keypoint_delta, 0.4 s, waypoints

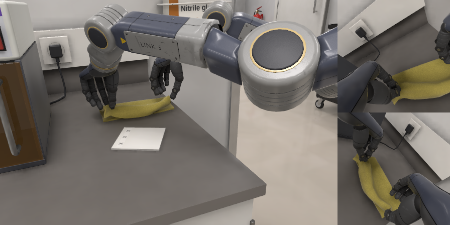R -19 229 711, -14 99 0, -83 -11 54, 33, tips 15 22 124, 22 70 125, 4 70 125, -12 70 122, -28 71 109. L -157 229 645, 1 99 15, 56 11 -82, 0, tips 15 -41 125, 21 -46 124, 8 -53 126, -12 -47 122, -27 -49 109. Camera 277, -2 38 93, 100 4 0

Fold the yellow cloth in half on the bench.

R500501498497499503505500499t500502500i500500500m500500500r500501500l500501500 L499500501502500497502500498t507458474i497520488m497514493r500500500l500499500
